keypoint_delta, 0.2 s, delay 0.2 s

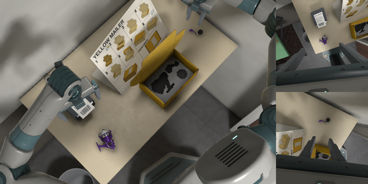R 246 1345 794, 1 100 -5, 87 -3 -50, 48. L -214 1114 311, 0 100 0, 82 0 57, 128. Base. Camera 2368, -1 95 31, 100 1 0

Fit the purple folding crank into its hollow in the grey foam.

R533598524497498462505502537 L500500500500500500500500500 B500500500
